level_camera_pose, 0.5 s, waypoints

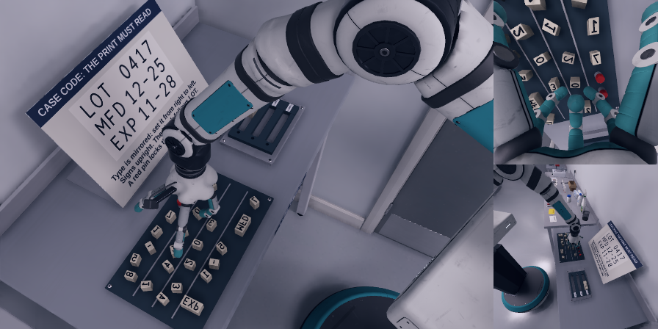R -114 798 412, -6 100 -6, 18 7 98, 92, tips 0 -119 127, 112 -36 129, 13 18 147, 13 -17 94, -22 -7 147. Base. Camera 849, 0 83 55, 100 0 0
R472699353494600494518507598092t500500500i500500500m500500500r500500500l500500500 B500500500

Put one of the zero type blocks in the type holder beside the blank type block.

R472705353494600494518507598092m500501500r500500501
